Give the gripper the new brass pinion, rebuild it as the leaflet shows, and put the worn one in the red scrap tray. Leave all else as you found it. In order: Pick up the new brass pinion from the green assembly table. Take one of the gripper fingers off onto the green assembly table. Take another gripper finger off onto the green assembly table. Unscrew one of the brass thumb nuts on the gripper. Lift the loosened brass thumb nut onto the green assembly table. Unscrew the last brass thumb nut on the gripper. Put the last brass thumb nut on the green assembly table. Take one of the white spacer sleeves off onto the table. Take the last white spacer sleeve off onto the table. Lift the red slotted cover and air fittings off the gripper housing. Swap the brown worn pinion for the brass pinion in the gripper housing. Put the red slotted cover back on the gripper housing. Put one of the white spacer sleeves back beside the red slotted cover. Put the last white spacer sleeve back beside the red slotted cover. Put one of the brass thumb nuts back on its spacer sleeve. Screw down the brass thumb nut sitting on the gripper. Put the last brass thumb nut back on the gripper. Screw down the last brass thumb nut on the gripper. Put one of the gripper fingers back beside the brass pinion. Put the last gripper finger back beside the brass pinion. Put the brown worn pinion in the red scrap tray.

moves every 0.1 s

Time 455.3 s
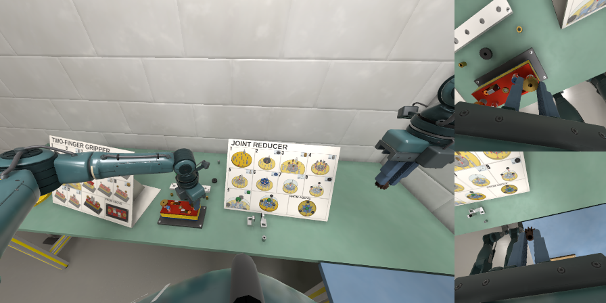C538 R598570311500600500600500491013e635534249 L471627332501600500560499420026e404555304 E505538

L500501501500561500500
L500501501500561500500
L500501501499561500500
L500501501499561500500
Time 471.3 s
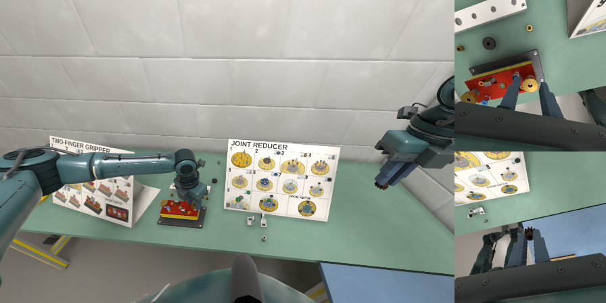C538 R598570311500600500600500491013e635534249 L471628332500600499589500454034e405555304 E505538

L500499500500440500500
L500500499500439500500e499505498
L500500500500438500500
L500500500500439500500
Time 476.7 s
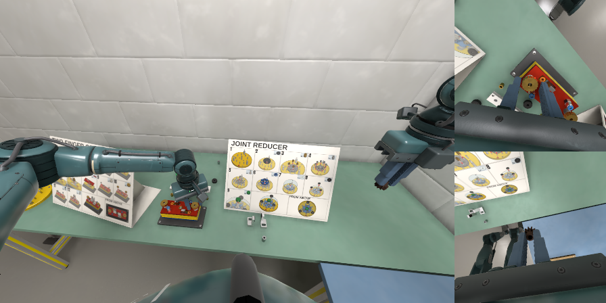C538 R598571311500600500600500491013e635534249 L471628332500600499416500446034e406550305 E505538

L500500500500439501500
L500500500500440500500e499503499
L500500500500439500500
L500499500500439500500
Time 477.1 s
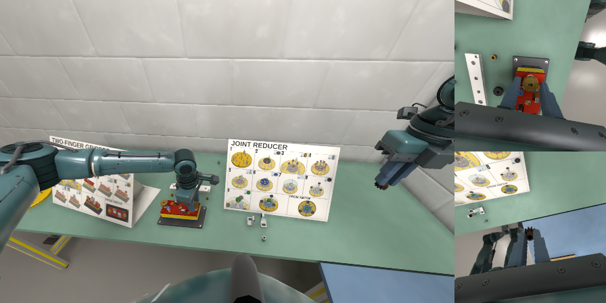C538 R598571311500600500600500491013e635534249 L471628332500600499487499401034e405552305 E505538

L500500500500438501500e500505499
L500501500500439501500
L501500500500439500500
L500500500500440500500e499503499
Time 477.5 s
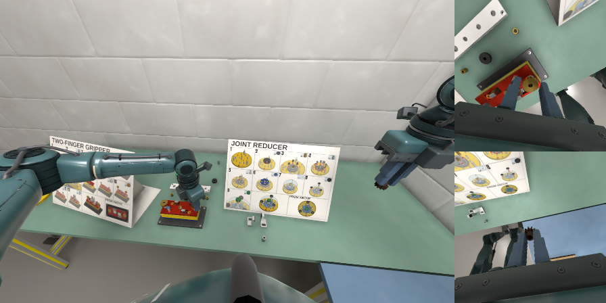C538 R598571311500600500600500491013e635534249 L471628332500600499569499428034e405555304 E505538

L500500500500440500500
L500500500500439500500
L500500499500438500500
L500500500500439500500e500504499
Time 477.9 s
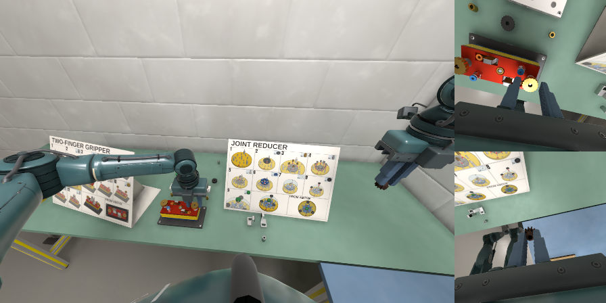C538 R598571311500600500600500491013e635534249 L471628332500600499600500508034e404557303 E505538

L500500500500439501500
L501500500500439501500
L501500500500440500500
L500500500500444500466e499505498
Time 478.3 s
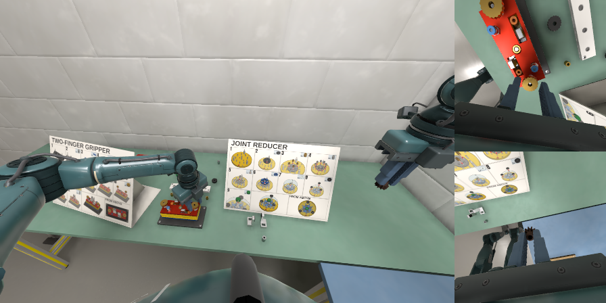C538 R598570311500600500600500491013e635534249 L471628332500600499566501575034e405560303 E505538

L499500500500464500500
L500500500500486500500
hold
hold
hold
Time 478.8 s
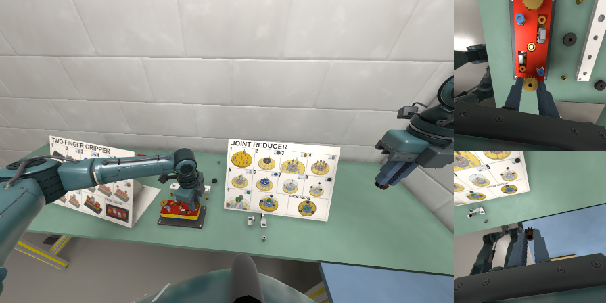C538 R598570311500600500600500491013e635534249 L471627332500600499529501596026e404560303 E505538

L500500500500523500500
L500500500500545500500
L500500500500554499500
L500500500500555499500e500492502
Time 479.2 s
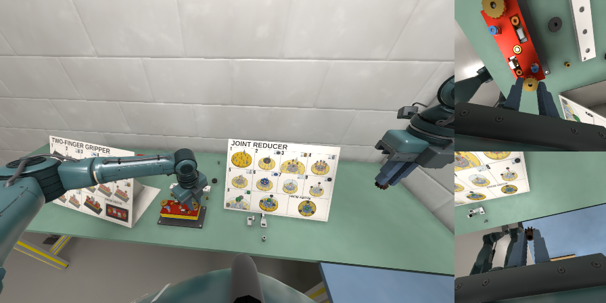C538 R598570311500600500600500491013e635534249 L471627332500600499572501569026e404559303 E505538

L500500500500555499500
L500500501500556499500
L500500501500556499500
L500500501500555499500e500492502
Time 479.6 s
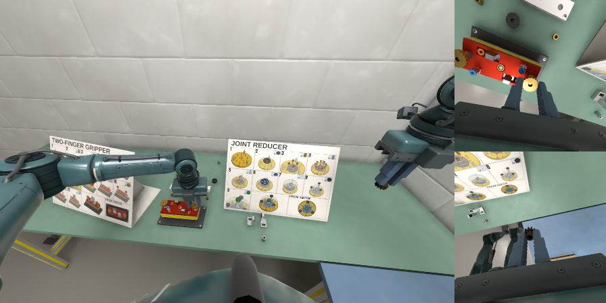C538 R598571311500600500600500491013e635534249 L471628332500600499600500506026e405557304 E505538

L500500501501555499500
L500500501500556499500
L500500501500555499500
L500500501500556499500
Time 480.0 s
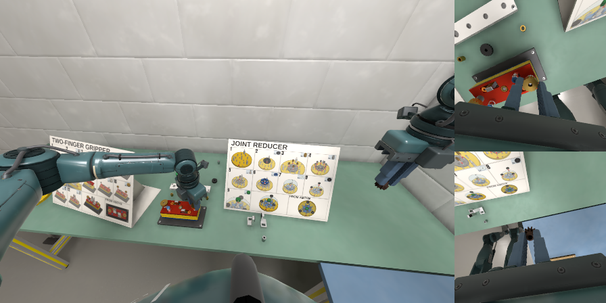C538 R598570311500600500600500491013e635534249 L471628332500600499574500433026e405555304 E505538

L500500501500556499500e499493501
L500500501500556499500
L500500501500556500500
L500500501500555500500
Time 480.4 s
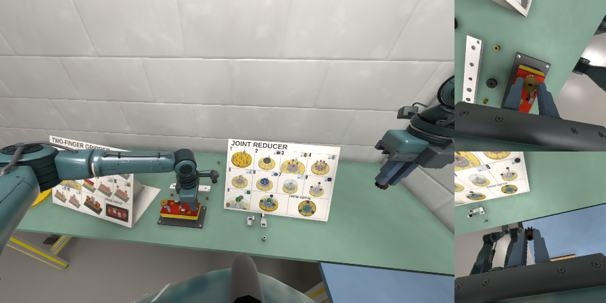C538 R598570311500600500600500491013e635534249 L471627332500600499493499400026e405552305 E505538

L500500501500556500500e502494502
L500500501500555500500
L500500501500555500500
L500500501500553500500
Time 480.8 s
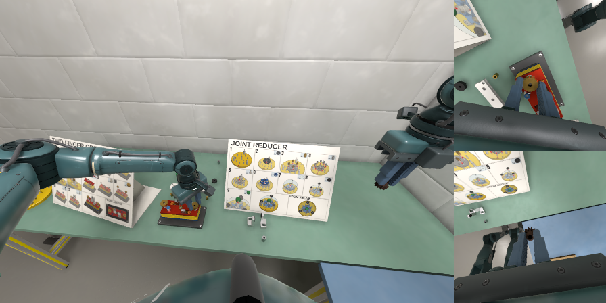C538 R598571311500600500600500491013e635534249 L471628332500600499424500436026e406551306 E505538

L500500500500543500500
L500500500500533500500e500494501
L500500500500527500500
L500500501500525500500
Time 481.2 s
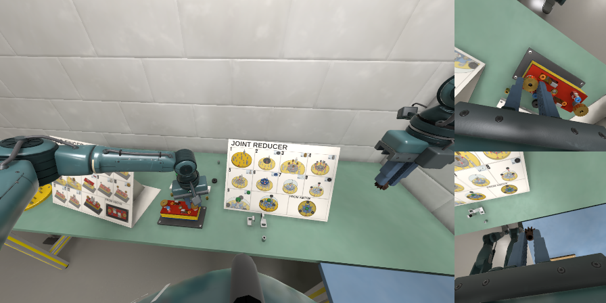C538 R598571311500600500600500491013e635534249 L471628332500600500402500483026e406549306 E505538

L499500501500525500500
L499500501500524500500
L499500500500519500500
L499500500500513500500
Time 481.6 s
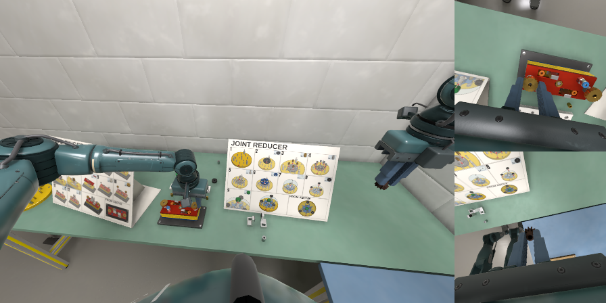C538 R598571311500600500600500491013e635534249 L471628332500600500401500514026e406549306 E505538

L499500500500510500500
L500500500500496500500
hold
hold
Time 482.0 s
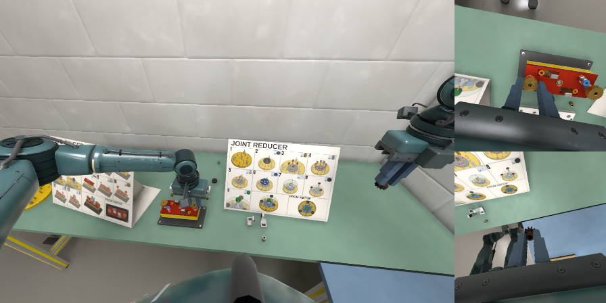C538 R598571311500600500600500491013e635534249 L471628332500600500401500516026e406549306 E505538

hold
hold
L500500500500499500511
hold
L500500500500500500500
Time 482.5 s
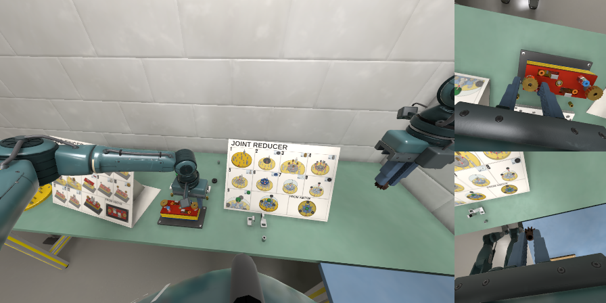C538 R598571311500600500600500491013e635534249 L471628332500600500401500515037e406549306 E505538

hold
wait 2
L500497500
L501493500500499500500
L508490499500493500500
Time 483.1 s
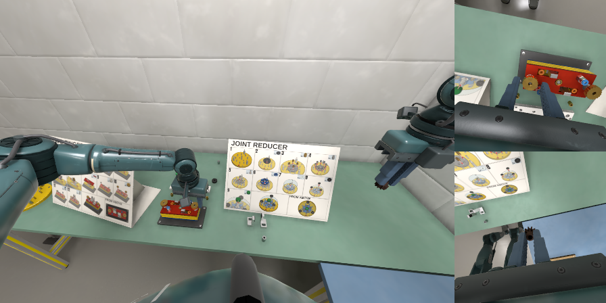C538 R598571311500600500600500491013e635534249 L471626332500600500401500514037e406549306 E505538

L517491497500485500491
L530494495500475500500
L541497494500466500500e531503515
L548499492500460500500e540503517
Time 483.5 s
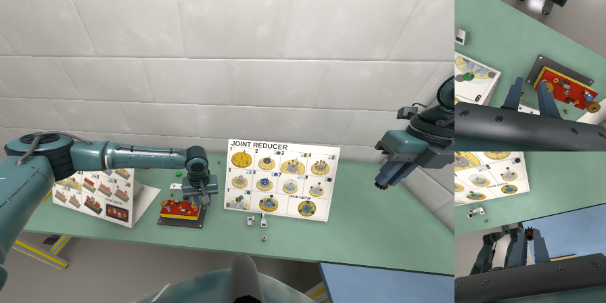C538 R598570311500600500600500491013e635534249 L480624331500600500401500488028e414549310 E505538

L551499492500457500500
L551500492500456500500
L552500492501455500500
L551500492501455500500
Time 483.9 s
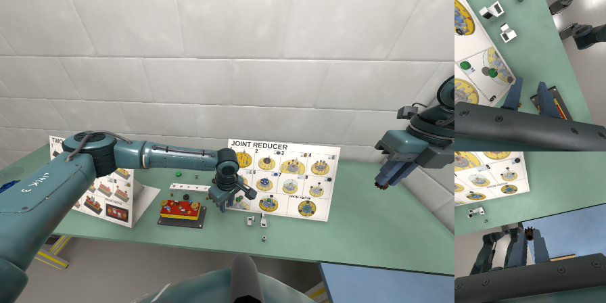C538 R598570311500600500600500491013e635534249 L504624327500600499432499427028e433552315 E505538

L551500492500456499500
L546505493500461499500e543508500
L539511494501466500500
L525515496501478500500
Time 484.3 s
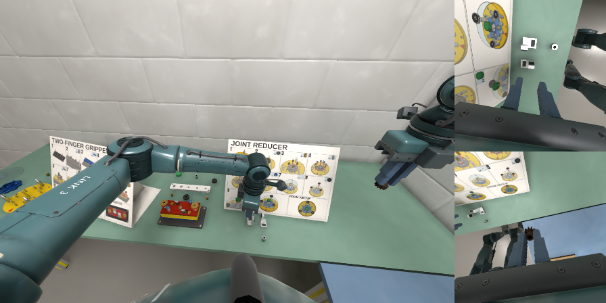C538 R598571311500600500600500491013e635534249 L523626324500600500482499402028e451556316 E505538

L512517497500489499500
L503511500
hold
hold
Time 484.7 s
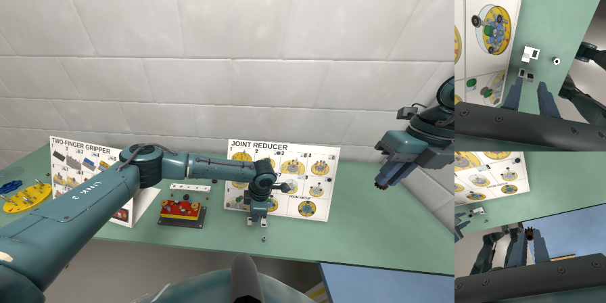C538 R598571311500600500600500491013e635534248 L526631324500600499492499400028e454560314 E505538

hold
L500506500
L500512500
L500514500
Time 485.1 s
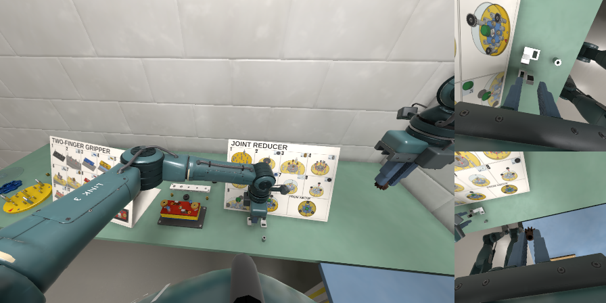C538 R598571311500600500600500491013e635534248 L526634324500600499492499400028e455561314 E505538

L500513500
L500512500
L500511500
L500507500
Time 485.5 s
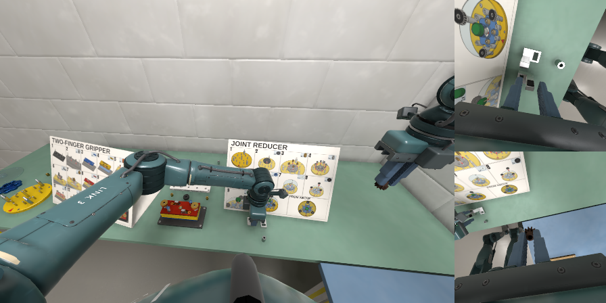C538 R598571311500600500600500491013e635534248 L526639324500600499492499400028e455564313 E505538

hold
hold
L500500500500500501472
hold
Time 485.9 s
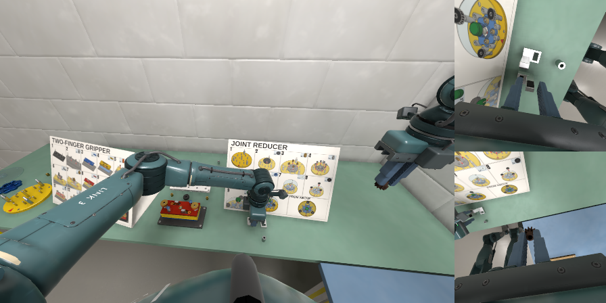C538 R598571311500600500600500491013e635534248 L526639324500600499492499400023e456564313 E505538

hold
hold
hold
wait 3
L500490500
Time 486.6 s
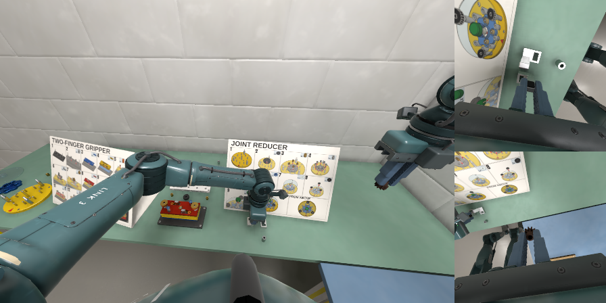C538 R598571311500600500600500491013e635534248 L526639324499600499492499400013e456564313 E505538

L500478500
L500464500e494479506
L498457500e494474507
L490453501
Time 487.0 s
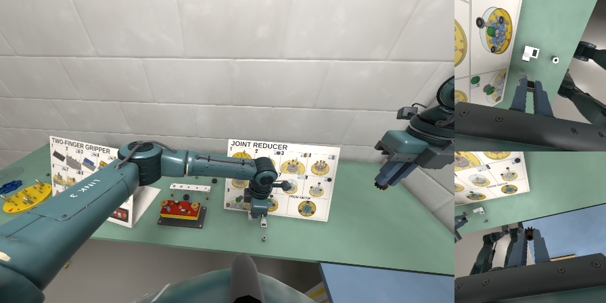C538 R598571311500600500600500491013e635534248 L526625324500600500492500400013e454557315 E505538

L479457503
L464472505
L453488507
L447498507
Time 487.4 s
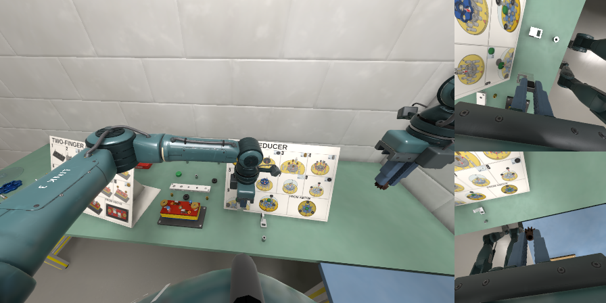C538 R598570311500600500600500491013e635534249 L512613326500600500492500400013e439550317 E505538

L446500507e450495492
L446500507e452494489
L446500507e452496485
L446500507e454497482
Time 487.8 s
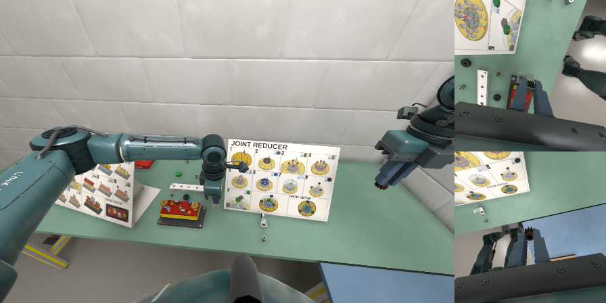C538 R598571311500600500600500491013e635534248 L490613329500600500492500400013e418548312 E505538

L447500507e458497480
L447500508e460495478
L447500508
L450502507
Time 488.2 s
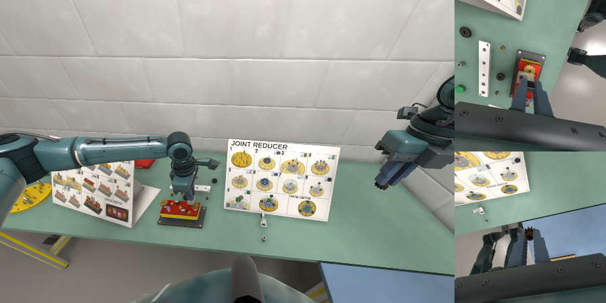C538 R598570311500600500600500491013e635534248 L467613332500600500491500400013e400546302 E505538

L456504506
L469509504
L482512502
L492509501
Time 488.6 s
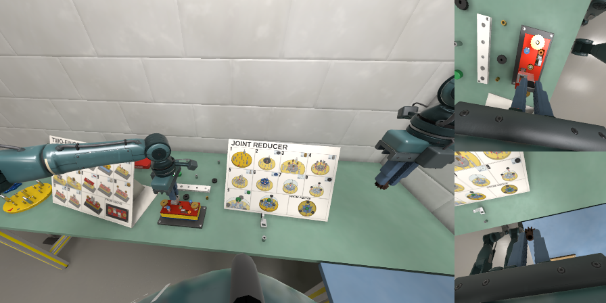C538 R598570311500600500600500491013e635534249 L454616333500600500491500400013e392547295 E505538

L497504501500500501500
hold
hold
hold
L501501500
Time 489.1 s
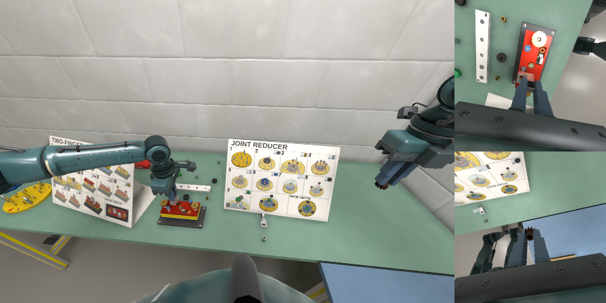C538 R598570311500600500600500491013e635534249 L453617334499600500491500400013e392548295 E505538

L501502500
L501503500499500500500
L501503500
L501504500
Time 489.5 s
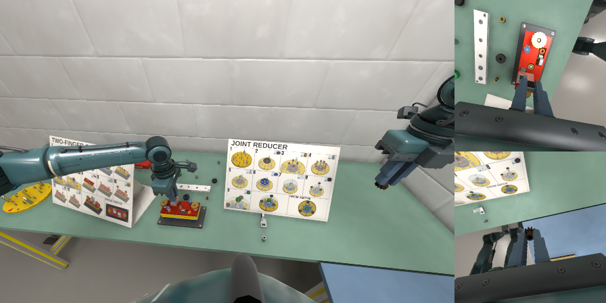C538 R598570311500600500600500491013e635534249 L453618334499600499491499400013e392548296 E505538

L501504500
L500505500
L500505500
L500506500
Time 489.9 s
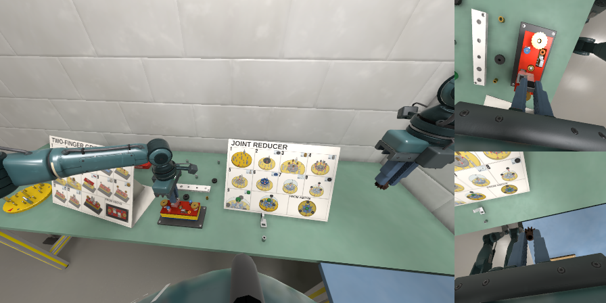C538 R598570311500600500600500491013e635534249 L454620334499600499491499400013e393549296 E505538

L500505500
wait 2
L500500500
hold
L500501500
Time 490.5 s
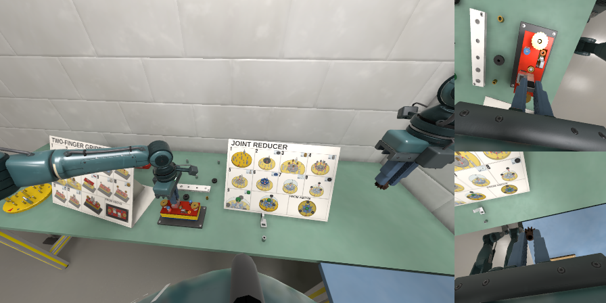C538 R598570311500600500600500491013e635534249 L454621334499600499491499400013e393550296 E505538

L500503500
L500505500
L500506500
L500508499
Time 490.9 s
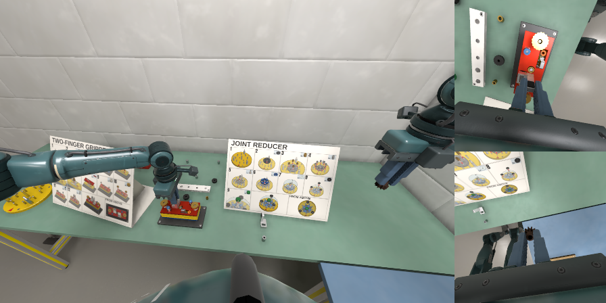C538 R598570311500600500600500491013e635534249 L454622334499600499491499400013e393550296 E505538

L500511499
L500513499
hold
hold
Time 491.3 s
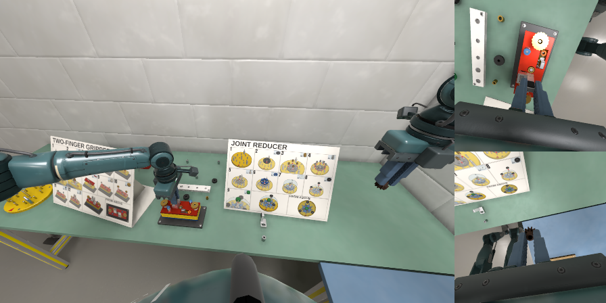C538 R598570311500600500600500491013e634534249 L454622334499600500492500400013e393550297 E505538

hold
L500509499
L500505499
L500501500
L500498500
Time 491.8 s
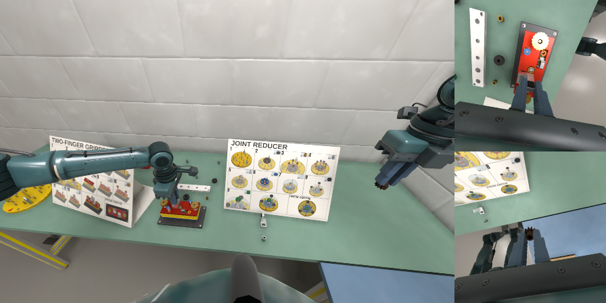C538 R598570311500600500600500491013e635534249 L454622334499600499491499400013e393550296 E505538

hold
L500498500
hold
hold
L500498499500500500515
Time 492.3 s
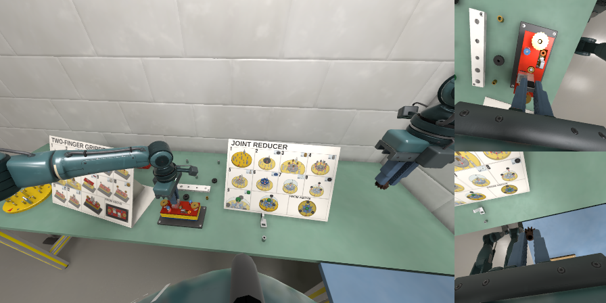C538 R598570311500600500600500491013e635534248 L454622334499600499491499400013e393550296 E505538

hold
hold
L500501501
hold
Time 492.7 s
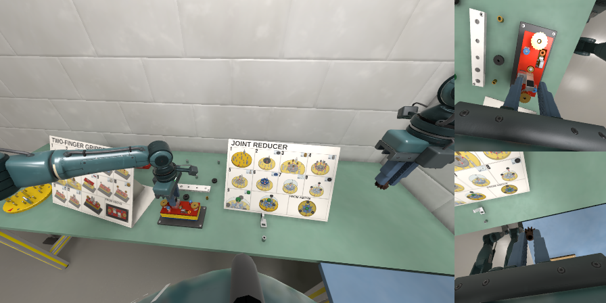C538 R598570311500600500600500491013e635534249 L454621334499600499491499400028e393550296 E505538

hold
hold
L500491499e499493500
L501482500
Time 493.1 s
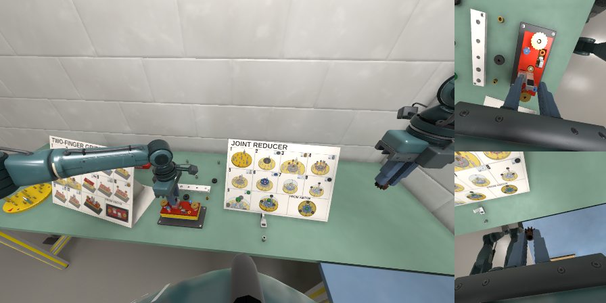C538 R598571311500600500600500491013e635534248 L454619334499600499491499400028e393549296 E505538

L508481500
L518487498
L531493497
L542497497
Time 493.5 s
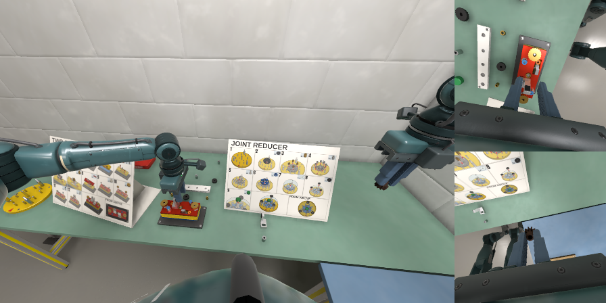C538 R598571311500600500600500491013e635534249 L461615333499600499491499400028e397547299 E505538

L550500496e535503525
L553500495e539500525
L552500495
L552500495
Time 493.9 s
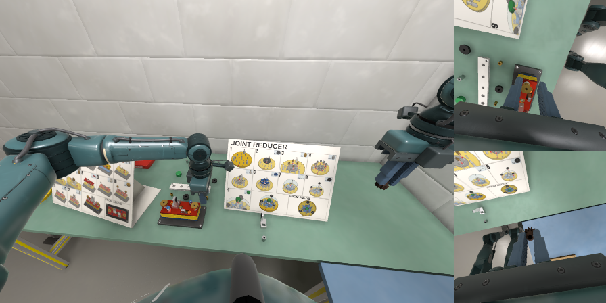C538 R598570311500600500600500491013e635534249 L485614331499600499491499400028e413548310 E505538

L553500495500500499500
L554500496
L553500496501500499500
L553500495e549501508
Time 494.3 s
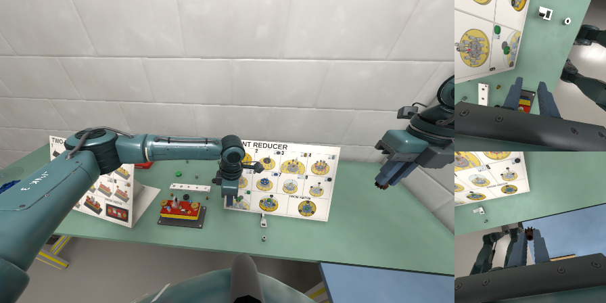C538 R598570311500600500600500491013e635534249 L507614329499600499492499400028e432550316 E505538

L553500495e551499505
L553500495
L551505496
L547512496
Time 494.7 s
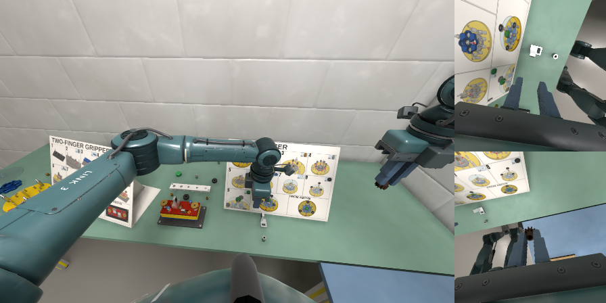C538 R598570311500600500600500491013e635534249 L529616327499600498492498400028e454551316 E505538

L533524497501501499500
L519533499
L507532500
L502524500
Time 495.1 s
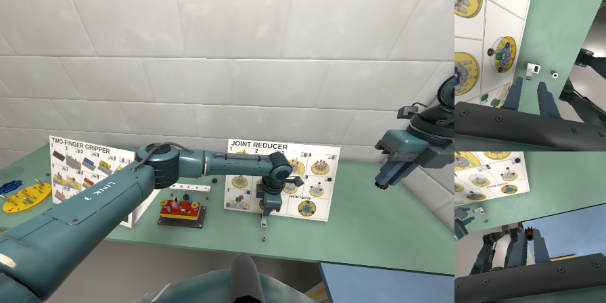C538 R598570311500600500600500491013e635534249 L536627327500600499491499400028e465558313 E505538

L500513500
hold
hold
L498506501
L497512502500499500500
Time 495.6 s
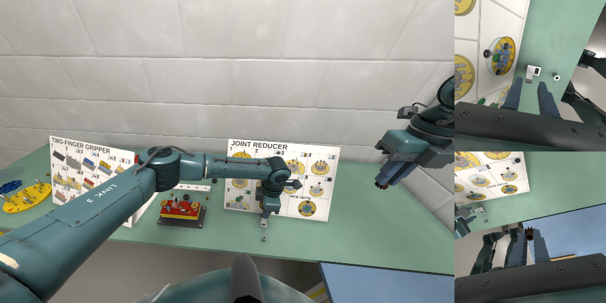C538 R598570311500600500600500491013e635534249 L536631327500600499491499400028e465560312 E505538

L497515502e501503499
L499514501e502504498
L501513500e502506497
L500512500
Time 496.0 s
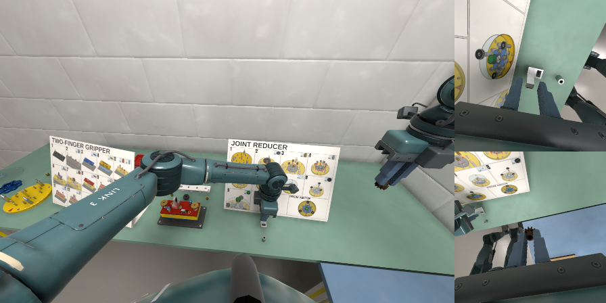C538 R598571311500600500600500491013e635534249 L536637327500600499492499400028e466563311 E505538

hold
L500502500
hold
L500500500500500500472
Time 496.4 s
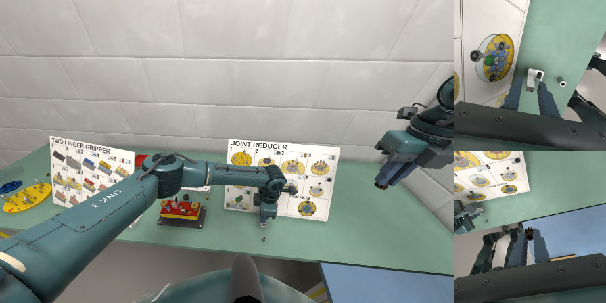C538 R598571311500600500600500491013e635534249 L536639327500600499492499400028e466564311 E505538

hold
hold
hold
hold
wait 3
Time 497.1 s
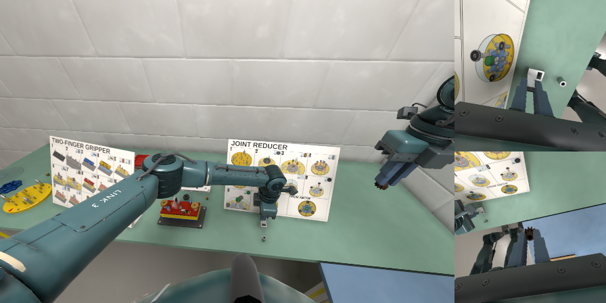C538 R598571311500600500600500491013e635534249 L536639327500600499492499400013e466564311 E505538

L500489500
L500476500
L500461500
L500452500
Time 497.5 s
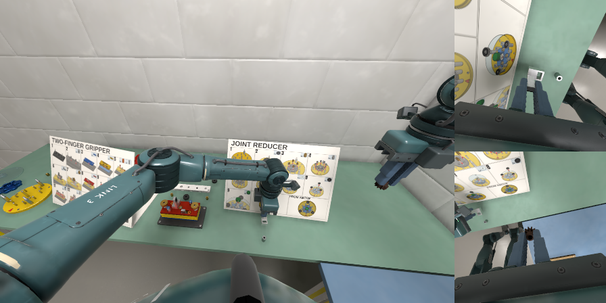C538 R598571311500600500600500491013e635534248 L535630327500600500492500400013e464560313 E505538

L498446500e494469508
L494447500
L479456502
L463469503
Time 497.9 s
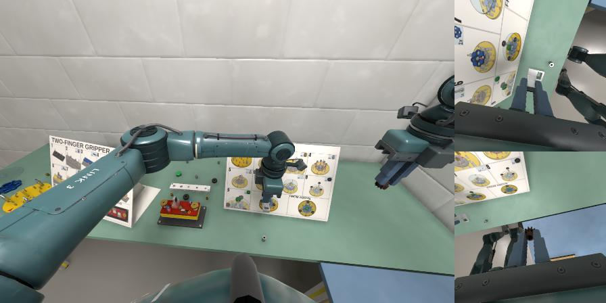C538 R598570311500600500600500491013e634534249 L532608328500600500491500400013e458548316 E505538

L450484504
L445494504
L442500504e446498497
L442501504499500501500e447496493
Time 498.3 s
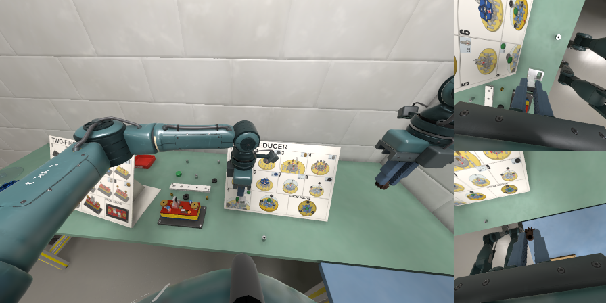C538 R598570311500600500600500491013e635534249 L513603329501600500492500400013e436546317 E505538

L442501505e448497489
L442501505e448498485
L442501504
L442501504
